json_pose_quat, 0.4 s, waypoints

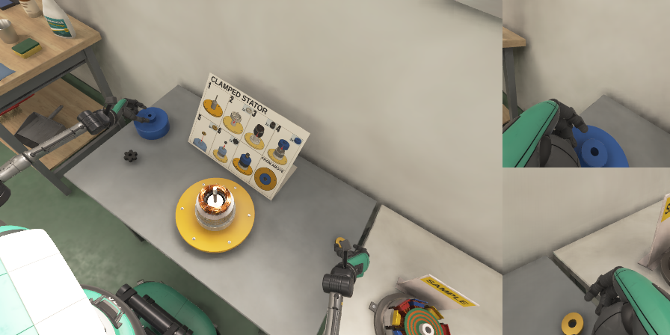R 630 -430 51, 56 36 -75, 54 -84 0, 32, tips 15 14 124, 15 79 125, 6 44 74, -10 40 66, -21 39 59. L 637 461 90, 61 -46 -64, -60 -80 0, 35, tips 15 -13 124, 15 -81 126, 6 -44 74, -10 -40 66, -22 -39 60. Base. Camera 202 -225 932, 48 21 -85, 54 -84 10
{"right": {"position": [0.630, -0.430, 0.051], "rotation": [0.099, -0.898, -0.261, -0.340], "gripper": 0.032, "thumb": [0.015, 0.014, 0.124], "index": [0.015, 0.079, 0.125], "middle": [0.006, 0.044, 0.074], "ring": [-0.010, 0.040, 0.066], "little": [-0.021, 0.039, 0.059]}, "left": {"position": [0.637, 0.461, 0.090], "rotation": [0.134, 0.858, -0.289, 0.403], "gripper": 0.035, "thumb": [0.015, -0.013, 0.124], "index": [0.015, -0.081, 0.126], "middle": [0.006, -0.044, 0.074], "ring": [-0.010, -0.040, 0.066], "little": [-0.022, -0.039, 0.060]}, "base": [0.000, 0.000, 0.000]}

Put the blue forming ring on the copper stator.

{"right": {"middle": [0.006, 0.044, 0.075], "ring": [-0.010, 0.040, 0.065], "little": [-0.021, 0.039, 0.060]}, "left": {"position": [0.645, 0.456, 0.068], "rotation": [0.133, 0.858, -0.289, 0.403], "gripper": 0.029, "thumb": [0.015, -0.018, 0.124], "index": [0.015, -0.077, 0.126], "middle": [0.006, -0.043, 0.074], "little": [-0.021, -0.039, 0.059]}}
